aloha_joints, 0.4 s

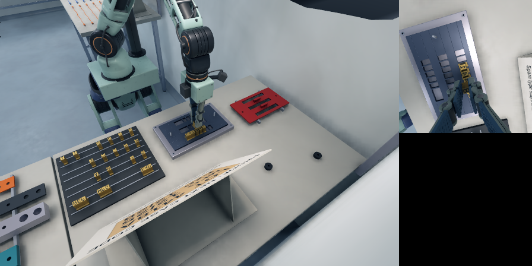R joints -53 30 -47 103 25 58 86, 486 133 90, 0 -1 -100, 100 -1 0, 13. Torso joints 313. Base. Camera 920 -140 618, -54 36 -76, 54 84 1
[-0.920, 0.530, -0.822, 1.795, 0.440, 1.015, 1.505, 0.10, 0.313, 0.000, 0.000, 0.000]

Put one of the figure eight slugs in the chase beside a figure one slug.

[-0.963, 0.579, -0.785, 1.733, 0.466, 1.025, 1.588, 0.08, 0.313, 0.000, 0.000, 0.000]
